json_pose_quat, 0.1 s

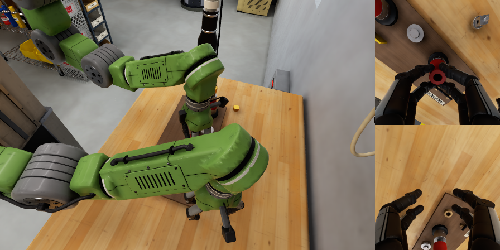R 540 -154 100, 0 0 -100, -97 -26 0, 61, tips 19 -38 147, 18 39 146, -18 38 146, -18 -38 146. L 483 38 108, 0 0 -100, 50 -87 0, 7, tips 21 9 144, 18 -14 145, -18 -7 144, -18 8 144. Base. Camera 488 -290 589, -5 61 -79, 99 11 2
{"right": {"position": [0.540, -0.154, 0.100], "rotation": [0.001, 0.793, -0.609, -0.002], "gripper": 0.061, "thumb": [0.019, -0.038, 0.147], "index": [0.018, 0.039, 0.146], "middle": [-0.018, 0.038, 0.146], "ring": [-0.018, -0.038, 0.146]}, "left": {"position": [0.483, 0.038, 0.108], "rotation": [0.000, 0.966, 0.257, -0.001], "gripper": 0.007, "thumb": [0.021, 0.009, 0.144], "index": [0.018, -0.014, 0.145], "middle": [-0.018, -0.007, 0.144], "ring": [-0.018, 0.008, 0.144]}, "base": [0.000, 0.000, 0.000]}

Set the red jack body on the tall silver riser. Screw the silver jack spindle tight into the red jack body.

{"right": {"ring": [-0.018, -0.039, 0.146]}, "left": {"position": [0.483, 0.036, 0.103], "rotation": [0.001, 0.966, 0.257, 0.000], "gripper": 0.000, "thumb": [0.018, -0.012, 0.132], "index": [0.018, 0.021, 0.124], "middle": [-0.018, 0.022, 0.124], "ring": [-0.018, -0.022, 0.124]}}
